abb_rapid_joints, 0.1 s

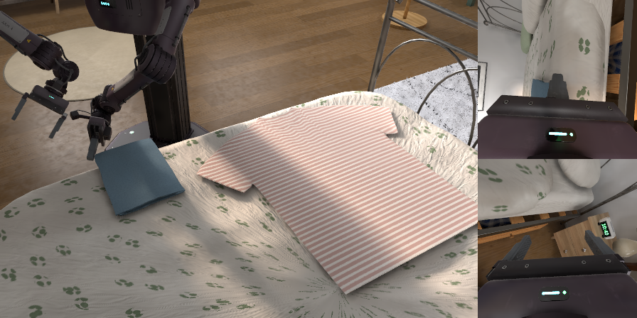R joints 78 45 -123 123 -37 -83 104, 452 -187 664, 79 -21 -57, 30 -68 67, 110. L joints 59 1 -131 84 -3 -100 -118, 445 -7 575, 92 21 -34, -28 -28 -92, 0. Torso joints 545. Camera 1311 750 1451, -73 -21 -65, -28 96 0
T_ROB_R: MoveAbsJ [78.4,44.8,-123.1,123.2,-37.5,-83.4,103.7], vmax, fine, tool0;
T_ROB_R: g_MoveTo 110.0;
T_ROB_L: MoveAbsJ [59.2,1.0,-130.7,84.3,-3.4,-99.8,-118.0], vmax, fine, tool0;
T_ROB_L: g_MoveTo 0.0;
Set_torso [545.2];

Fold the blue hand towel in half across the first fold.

T_ROB_R: MoveAbsJ [78.4,44.7,-123.1,123.1,-37.5,-83.4,103.7], vmax, fine, tool0;
T_ROB_L: MoveAbsJ [59.4,1.6,-131.2,85.4,-3.4,-100.4,-117.6], vmax, fine, tool0;
